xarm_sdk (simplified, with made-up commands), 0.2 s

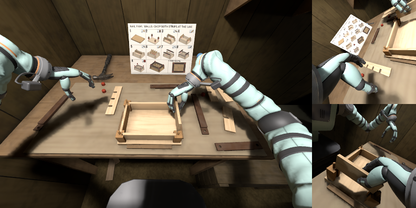R 414 -77 111, -40 4 -91, -3 100 5, 4, tips 12 30 104, 19 47 105, 5 46 106. L 444 280 182, 0 -1 -100, -87 50 0, 66, tips 13 0 105, 20 -79 105, 6 -79 105. Base. Head 1 42. Camera 153 2 463, 63 1 -77, 1 -100 0
right.set_servo_cartesian([413.8, -76.9, 110.6, 176.6, -23.7, -176.7])
right.set_gripper_position(38)
right.move_thumb(12.5, 30.3, 104.2)
right.move_index(19.3, 46.9, 105.3)
right.move_middle(5.4, 46.2, 105.5)
left.set_servo_cartesian([443.7, 279.8, 182.4, 180.0, -0.4, -119.8])
left.set_gripper_position(700)
left.move_thumb(13.0, 0.2, 104.6)
left.move_index(20.2, -78.7, 105.3)
left.move_middle(5.6, -78.8, 105.0)
base.move(0.0, 0.0, 0.0)
head.move(0.5, 42.0)

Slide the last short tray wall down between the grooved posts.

right.set_servo_cartesian([414.0, -79.1, 107.2, 176.5, -23.7, -176.6])
right.set_gripper_position(0)
right.move_thumb(13.8, 48.5, 97.1)
right.move_index(18.0, 37.4, 101.5)
right.move_middle(4.5, 36.6, 100.7)
left.set_servo_cartesian([443.7, 279.7, 182.1, 180.0, -0.4, -119.8])
left.move_thumb(13.1, 0.1, 104.6)
left.move_index(20.2, -79.6, 105.2)
left.move_middle(5.6, -78.9, 105.0)
base.move(0.2, 0.0, 0.0)
head.move(0.6, 42.0)
